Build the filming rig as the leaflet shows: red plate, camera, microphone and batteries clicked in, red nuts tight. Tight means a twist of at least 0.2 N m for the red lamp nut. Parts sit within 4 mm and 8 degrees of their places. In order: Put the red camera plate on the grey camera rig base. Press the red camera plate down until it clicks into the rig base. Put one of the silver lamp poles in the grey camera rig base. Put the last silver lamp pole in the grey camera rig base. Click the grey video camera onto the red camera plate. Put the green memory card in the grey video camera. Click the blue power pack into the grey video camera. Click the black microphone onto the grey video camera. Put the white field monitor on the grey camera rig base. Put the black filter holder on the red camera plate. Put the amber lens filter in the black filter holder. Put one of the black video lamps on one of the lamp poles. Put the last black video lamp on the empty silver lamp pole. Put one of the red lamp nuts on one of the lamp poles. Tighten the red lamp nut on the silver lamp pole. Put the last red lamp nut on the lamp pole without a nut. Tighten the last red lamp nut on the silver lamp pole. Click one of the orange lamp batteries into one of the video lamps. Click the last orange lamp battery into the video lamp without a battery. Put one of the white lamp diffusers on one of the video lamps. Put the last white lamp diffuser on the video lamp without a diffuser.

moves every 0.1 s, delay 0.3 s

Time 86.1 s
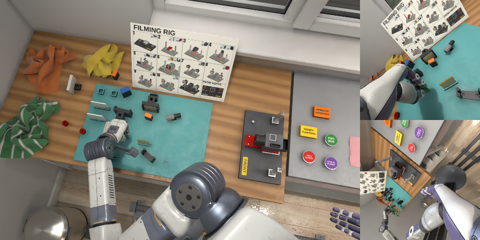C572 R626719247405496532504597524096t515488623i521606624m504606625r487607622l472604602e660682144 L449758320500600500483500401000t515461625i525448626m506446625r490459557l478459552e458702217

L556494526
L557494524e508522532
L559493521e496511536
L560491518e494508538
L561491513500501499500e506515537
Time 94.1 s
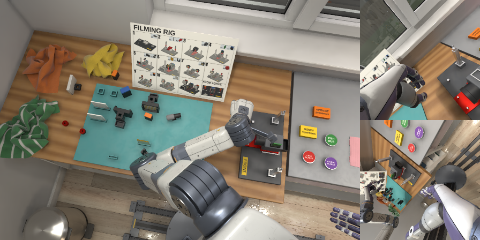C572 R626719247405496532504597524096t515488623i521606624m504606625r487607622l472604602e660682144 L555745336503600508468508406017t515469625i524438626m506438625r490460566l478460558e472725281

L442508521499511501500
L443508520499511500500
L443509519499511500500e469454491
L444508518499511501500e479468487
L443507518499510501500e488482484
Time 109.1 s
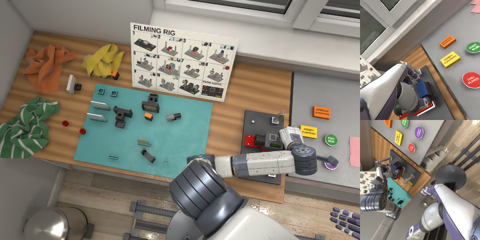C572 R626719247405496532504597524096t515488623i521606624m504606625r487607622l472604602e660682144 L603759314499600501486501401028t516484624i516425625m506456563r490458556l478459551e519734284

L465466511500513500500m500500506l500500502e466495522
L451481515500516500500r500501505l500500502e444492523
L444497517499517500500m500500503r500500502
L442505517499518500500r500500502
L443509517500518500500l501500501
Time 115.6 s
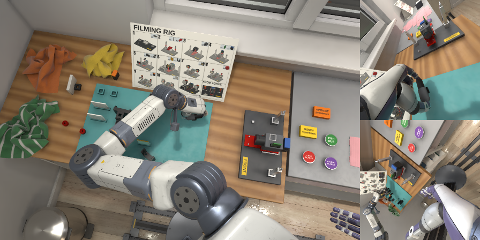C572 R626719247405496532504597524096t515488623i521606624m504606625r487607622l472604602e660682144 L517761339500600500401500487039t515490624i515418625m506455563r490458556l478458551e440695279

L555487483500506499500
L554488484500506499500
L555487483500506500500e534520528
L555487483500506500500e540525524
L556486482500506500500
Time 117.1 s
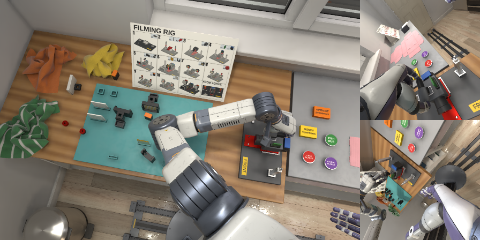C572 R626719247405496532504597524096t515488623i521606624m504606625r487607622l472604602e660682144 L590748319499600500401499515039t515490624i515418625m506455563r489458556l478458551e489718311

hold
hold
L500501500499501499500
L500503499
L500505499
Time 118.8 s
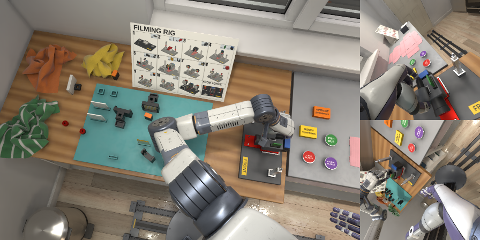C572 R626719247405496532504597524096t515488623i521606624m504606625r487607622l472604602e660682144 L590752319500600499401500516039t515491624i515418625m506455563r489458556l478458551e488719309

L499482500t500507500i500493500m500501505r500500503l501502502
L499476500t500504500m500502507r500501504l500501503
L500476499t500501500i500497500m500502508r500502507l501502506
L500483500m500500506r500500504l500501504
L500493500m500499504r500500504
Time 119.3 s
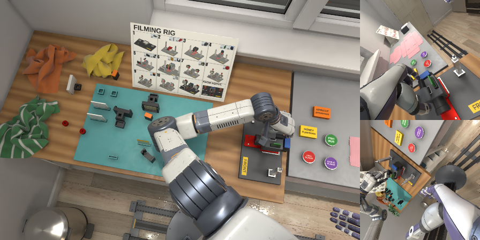C572 R626719247405496532504597524096t515488623i521606624m504606625r487607622l472604602e660682144 L590748319500600499401500516047t515496624i515412626m506456564r489458557l478459551e489719310

Lm500499503l500500502
Lr500500502
Lr500500502l501500502
B498502500
Lr500501501l501500501 B493509500
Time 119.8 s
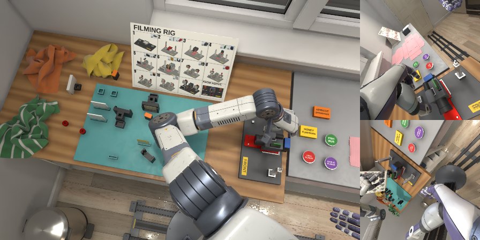C572 R626719247405496532504597524096t515488623i521606624m504606625r487607622l472604602e660682144 L590741319500600499401500516050t515497624i515409626m506456574r490459564l478461558e489717312

B486519500
B478529500
B471538500
B466545500
B462551500
B459553500
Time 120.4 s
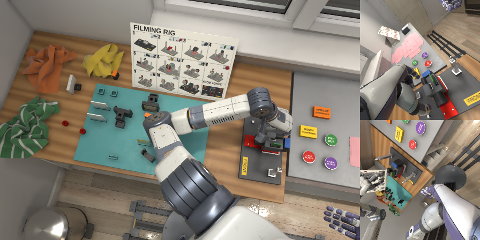C572 R619719249405495532503597524096t515488623i521606624m504606625r487607622l472604602e651682145 L583742320499600499401500516050t515497624i515409626m506456574r490460566l479461559e481717314

B459554499
B460553499
B463549500
B467544500
B472536500
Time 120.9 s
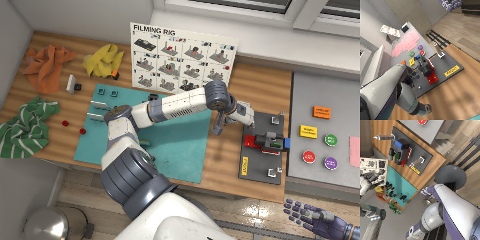C572 R586719254405496532504597524096t515488623i521606624m504606625r487607622l472604602e619682151 L550741325500600499401500516050t515497624i515409626m506456574r490460566l479461559e449717319

B478528500
B487518500
B494508500
hold
hold
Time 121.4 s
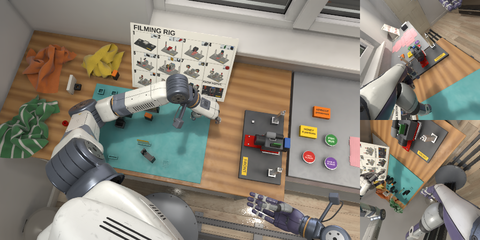C572 R557718259405496532504597524096t515488623i521606624m504606625r487607622l472604602e591682155 L521741330500600499401501516050t515497624i515409626m506456574r490460566l479461559e421717324

hold
hold
hold
hold
hold
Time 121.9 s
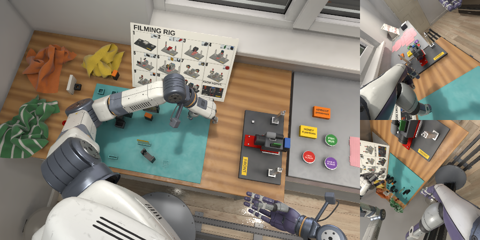C572 R557719259405496532504597524096t515488623i521606624m504606625r487607622l472604602e591682155 L521742330500600499401500516050t515497624i515409626m506456574r490460566l479461559e421717324

hold
L487502504
L471504510501500500500
L455506515
L448507517502499499500
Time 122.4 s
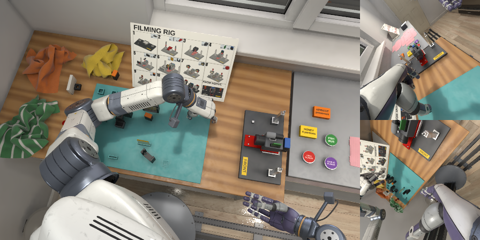C572 R557719259405496532504597524096t515488623i521606624m504606625r487607622l472604602e590682155 L521741330500600499401500516050t515497624i515409626m506456574r490460566l479461559e420717324

L445508519502499500500e443472490
L444508521503499500500e446469487
L445507522503499500500e451469484
L444507522503499500500e455470481
L444506522503499500500e462475477
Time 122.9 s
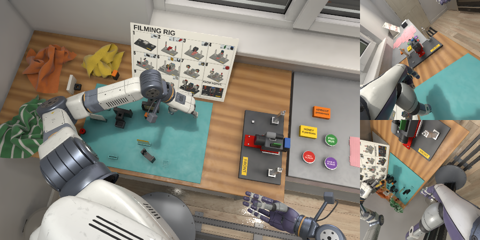C572 R556719259405496532504597524096t515488623i521606624m504606625r487607622l472604602e590682155 L501744337501600501401500515050t515497624i515409626m506456574r490460566l479461559e399708321

L443506522e468481473
L444506522502499500500
L444508522503499501500
L445508522503499501500
L445508521503499501500
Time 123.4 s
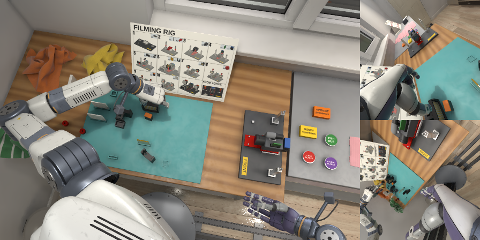C572 R556718259405496532504597524096t515488623i521606624m504606625r487607622l472604602e590682155 L471747348502600506401501514050t515497624i515409626m506456574r490460566l479461559e377694308

L445507521502499500500
L445507520502499500500
L445507521503499500500
L445508521503499501500
L445508521503499501500
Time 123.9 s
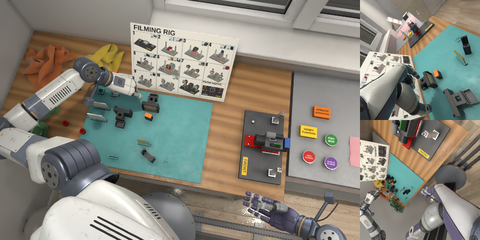C572 R557719259405496532504597524096t515488623i521606624m504606625r487607622l472604602e590682155 L447750357501599510401500512050t515497624i515409626m506456574r490460566l479461559e371693297

L446508521503499501500
L445508521503499500500
L445508521e500497505
L445508521502499500500e500496509
L446508521503499501500e501496513
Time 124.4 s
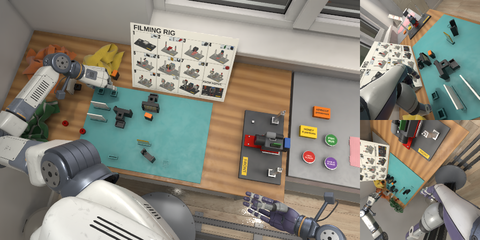C572 R557719259405496532504597524096t515488623i521606624m504606625r487607622l472604602e590682155 L420754367501599515401500510050t515497624i515409626m506456574r490460566l479461559e370693291

L446508521503499501500e503497516
L447508520503499501500e506498520
L453511518e508498524
L462514516e511499524
L477516510501500501500e509501520
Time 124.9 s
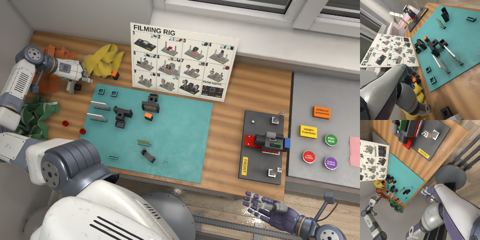C572 R556719259405496532504597524096t515488623i521606624m504606625r487607622l472604602e590682155 L394758377502598519400500509050t515497624i515409626m506456574r490460566l479461559e370692296

L490515505
L498510500
L501504500
hold
hold
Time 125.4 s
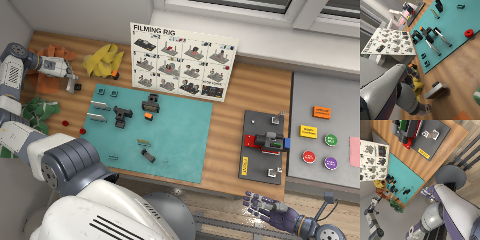C572 R556719259405496532504597524096t515488623i521606624m504606625r487607622l472604602e590682155 L378764383501598521400500508050t515497624i515409626m506456574r490460566l479461559e374692305

hold
Li501500500m500500501
Lt500503500i503496500m499499511
Lt500509500i505490500m499491532
Lt500513499i506488499m499463546
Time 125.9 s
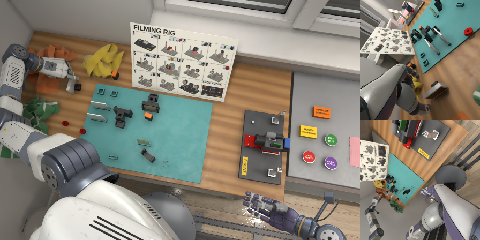C572 R557719259405496532504597524096t515488623i521606624m504606625r487607622l472604602e590682155 L378765383501598521400499508050t515497624i515409626m506456574r490460566l479461559e375693306

Lt500511499i506491499m501441537
Li504495499m501454518
Lm501473502
Lm500489500
Lm500493500
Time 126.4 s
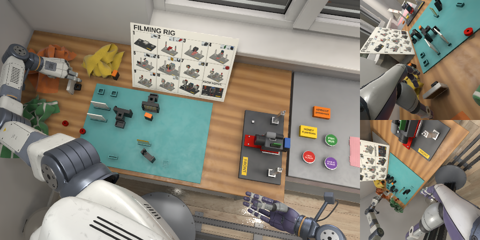C572 R557719259405496532504597524096t515488623i521606624m504606625r487607622l472604602e590682155 L378765383501598521400499508092t515511623i522395625m506412625r490460566l479461559e375693305

hold
L499501500t500489501i500507501m500507499
L498506500t500484501i500512501m500512499
L498511500t500486501i500513501m500512500
L499514500500499499500t500488500i500511500m500513500
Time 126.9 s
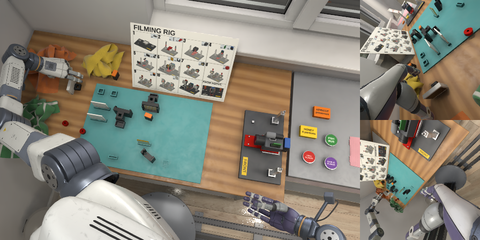C572 R557719259405496532504597524096t515488623i521606624m504606625r487607622l472604602e590682155 L378765383501598521400499508096t515511623i524394624m506394626r490460566l479461559e375693306

L499515499t500487500i500511500m500513500
L499517499t500487500i500510500m500512500
L500517499t500488500i500511500m500512500
L500516500t500490500i500511500m500512500
L500513501t500497500m500507500
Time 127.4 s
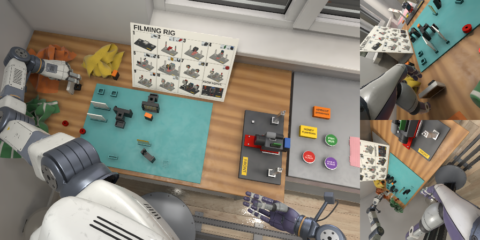C572 R557719259405496532504597524096t515488623i521606624m504606625r487607622l472604602e590682155 L378770383502598521400500508063t515491624i523413626m506413625r490460566l479461559e377695307

L500508501t501497499i500502499m500502499
Lt500498500i500504500m500503500
Lt500495499i500504500m500503500
Lt501490498i500507499m500505499r500500497l500500498
Lt500498500i500501500m500501500r501500500l500500501
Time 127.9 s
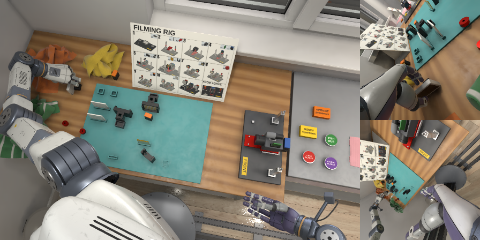C572 R557719259405496532504597524096t515488623i521606624m504606625r487607622l472604602e590682155 L378777383502598521400500507037t515478624i523426625m506427625r490460566l479461559e381698311

Lt500499501i500504500m500504501r500500501l500500501
Lt499501501
Lt500498500i500505500m500504500
Lt500496500i500504500m500505500
Li500504500m500505500
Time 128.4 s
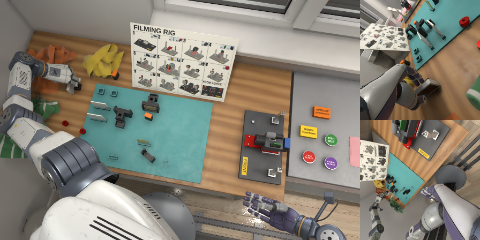C572 R557719259405496532504597524096t515488623i521606624m504606625r487607622l472604602e590682155 L378777383501598521400500507026t515473624i523431625m506431625r490460565l479461559e381698311

Lt500497500i500505500m500505500
Lt500497500i500505500m500505500
Lt500496500i500505500m500505500
Li500505500m500505500
Lt500499500i500501500m500501500
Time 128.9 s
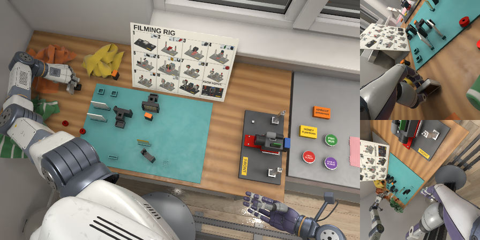C572 R557719259405496532504597524096t515488623i521606624m504606625r487607622l472604602e590682155 L378777383501598521400500507015t515469624i523439625m506439625r490460566l479461560e381698311

Lt500493498i499503499m500503498r500500499l500500499
Lt501486495i499505497m500506496r500500497l501500497
Lt501483494i499508497m500508496
Lr500500497
Li498509497m499508496r500500497l501500498
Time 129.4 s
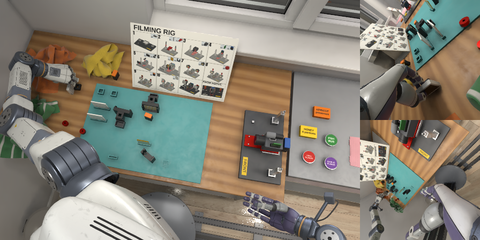C572 R557719259405496532504597524096t515488623i521606624m504606625r487607622l472604602e590682155 L378777383501598521400500507010t515468625i524442626m506442626r490460566l478461560e381698310

Lt501484495l501500498
Lr500500497l500500498
Lm500508497l500500498
Lr500499497l500500498
L500497500
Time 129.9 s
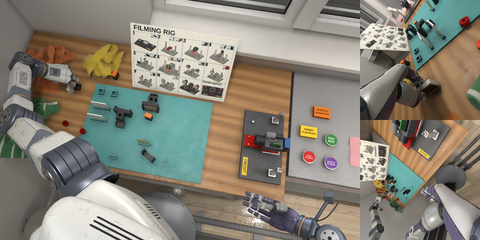C572 R557719259405496532504597524096t515488623i521606624m504606625r487607622l472604602e590682155 L378777383501598521400500507008t515466624i523443625m506443625r490460561l479461556e381698311

L500487500r500499498l500499498
L501477500
L500468500
L499468499i499508497r500499499l500499499
L499478499
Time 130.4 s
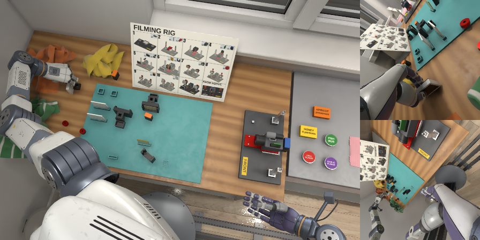C572 R557719259405496532504597524096t515488623i521606624m504606625r487607622l472604602e590682155 L378773383501598521400500507008t515466624i523443625m507443625r490459557l478460552e378696308

hold
Lt502484494r499499499l500499499
hold
hold
B503497500
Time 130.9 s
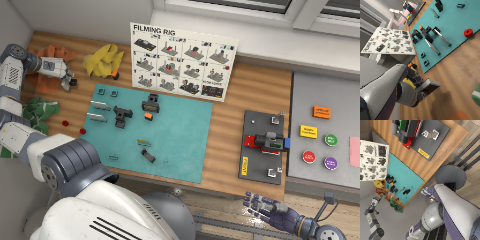C572 R557719259405496532504597524096t515488623i521606624m504606625r487607622l472604602e590682155 L378764383501598521400500507008t515466624i524443625m507443625r490458556l478459551e375693305

B509489500
B516478500
B524468500
B532459500
B537452501
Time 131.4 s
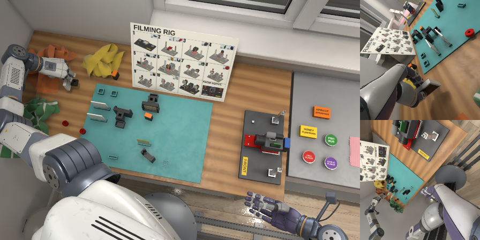C572 R559718259405496532504597524096t515488623i521606624m504606625r487607622l472604602e593682155 L380765383502598521400500507008t516466624i524443625m507443625r489458556l478458551e377693305

B538449501
B539448501
B538450500
B535454500
B530460500
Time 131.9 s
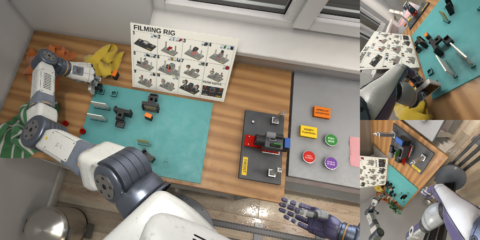C572 R589719254405496532504597524096t515488623i521606624m504606625r487607622l472604602e619682151 L409764377501598521400500507008t516466624i524443625m507443625r489458556l478458551e403693300

B524468500
B516479500
B508490500
hold
hold
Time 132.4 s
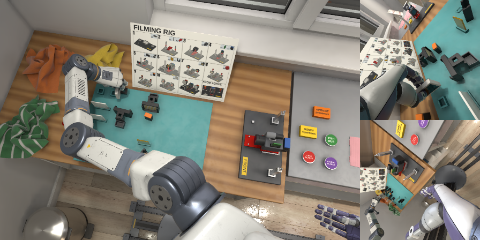C572 R615719249405495532503597524096t515488623i521606624m504606625r487607622l472604602e647682146 L436764373501598521400499507008t516466624i524443625m507443625r489458556l478458551e431693295

hold
hold
hold
hold
hold
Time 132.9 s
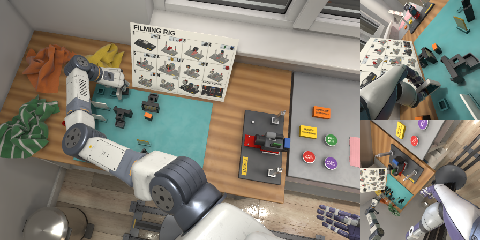C572 R615718249405496532504597524096t515488623i521606624m504606625r487607622l472604602e650682146 L436765373502598521400500507008t516466624i524443625m507443625r489458556l478458551e434693295

hold
hold
hold
L501489500
L504480499
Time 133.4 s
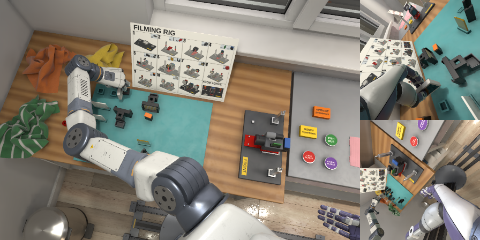C572 R616719249405496532504597524096t515488623i521606624m504606625r487607622l472604602e650682146 L437764373501598521400500507008t516466624i524443625m507443625r489458556l478458551e434693295

L519477495t502484495m499509496r500499500
L537482490
L553490487500501500500
L561496487e497506482
L563499487e499506487
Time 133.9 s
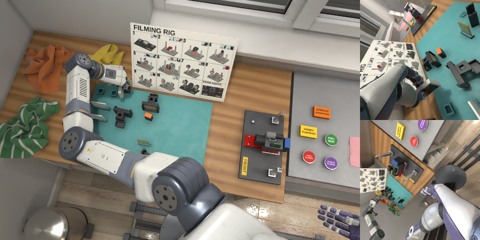C572 R616719249405496532504597524096t515488623i521606624m504606625r487607622l472604602e650682146 L441758372501598521400500507008t516466624i524443625m507443625r490457556l478458551e432692292

L562499486500501499500e500505491
L561499485
L561498484500502499500
L562498485
L562499485
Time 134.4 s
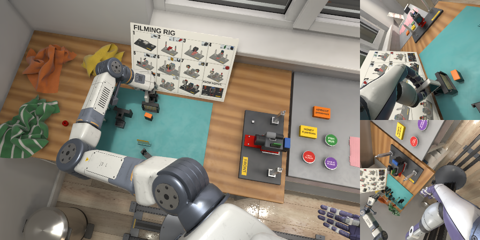C572 R616719249405496532504597524096t515488623i521606624m504606625r487607622l472604602e650682146 L469756366501598521400499509008t516466624i524443625m506443625r490457556l478458551e430694283

L561499487500501499500
L561499487
L560500487500501500500
L560502486500501500500
L561501486500502499500
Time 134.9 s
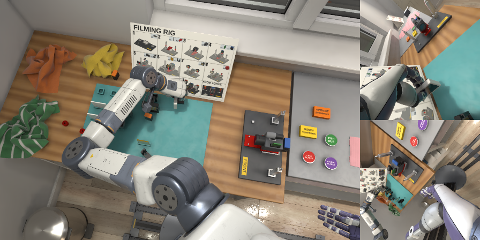C572 R616719249405496532504597524096t515488623i521606624m504606625r487607622l472604602e650682146 L499756359502598521401499511008t516466624i524443625m506443625r490457556l478458551e433697285

L560500486
L560500486
L560501486500501500500
L560500485
L560500485500501499500
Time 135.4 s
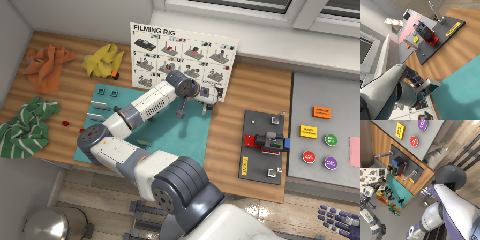C572 R616719249405496532504597524096t515488623i521606624m504606625r487607622l472604602e650682146 L528756353502598521401500513008t516466624i524443625m506443625r490457556l478458551e440701296

L560501486500501499500
L560503487
L556508487500501500500e549527503
L550513488
L532520491
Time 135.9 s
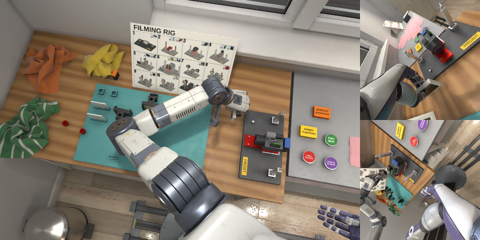C572 R616719249405496532504597524096t515488623i521606624m504606625r487607622l472604602e650682146 L560757346502598521401499514008t516466624i524443625m506443625r490457556l478458551e462714307

L514522496
L501519499
L499512500
L499505500
hold
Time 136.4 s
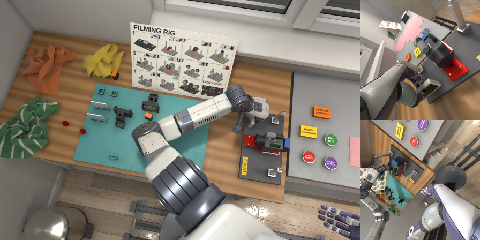C572 R616719249405496532504597524096t515488623i521606624m504606625r487607622l472604602e650682146 L575765342502598521401499515008t516466624i524443625m506443625r490457556l478458551e475721306

hold
hold
hold
L499500500500501499500
L499502500500502499500
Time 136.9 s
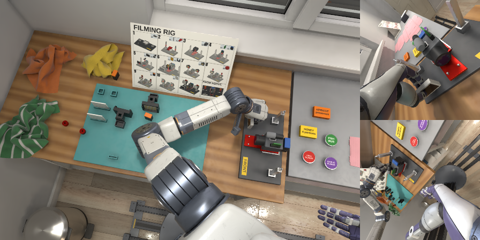C572 R616719249405496532504597524096t515488623i521606624m504606625r487607622l472604602e650682146 L574767342503598521401500515008t516466624i524443625m506443625r490457556l478458551e476722305

L498503501501503499500
L499503500501504499500
L499503500
L499505500
L499506500
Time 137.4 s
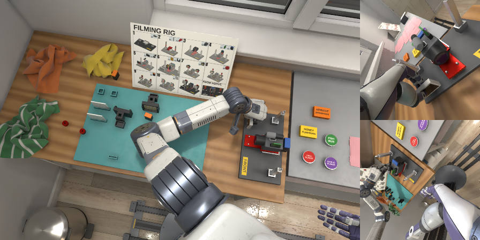C572 R616719249405496532504597524096t515488623i521606624m504606625r487607622l472604602e650682146 L574768343504598521402501518008t516466624i524443625m506443625r490457556l478458551e475721305

L500506500
L500505500
L500506500
L500506500
L500506500
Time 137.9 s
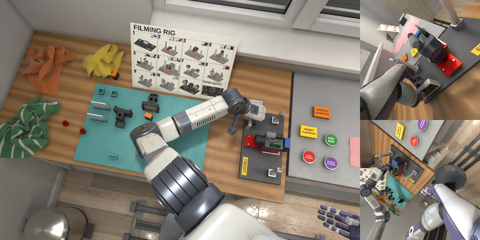C572 R616719249405496532504597524096t515488623i521606624m504606625r487607622l472604602e650682146 L574770343505598521402501519008t516466624i524443625m506443625r490457556l478458551e474721305

L500504500
hold
hold
L500501500t500491497i499504499m500504498
L500500500t501500500i500501500m500501500
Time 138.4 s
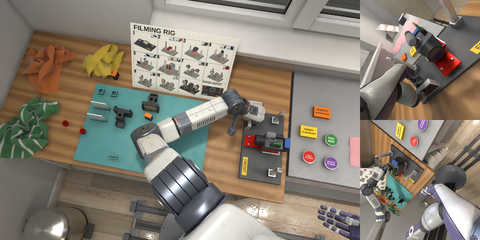C572 R616719249405496532504597524096t515488623i521606624m504606625r487607622l472604602e650682146 L574772343505598522402501519008t516466624i524443625m506443625r490457556l478458551e475722304

L500499500t500502500i500498500m500498500
L500497500t500504500i500496500m500496500
L500489500t500510500i500488500m500487500r500501502l500501501
L497480499500501500500t499522500i500477500m500476500r500500504l501503503
L483475494499503500500t499528500i500472500m500471500r500501504l501501504
L466476488498504500500t499520500i500479500r501503504l501501506e465483500
L451483483497506501500r500503504e453477495
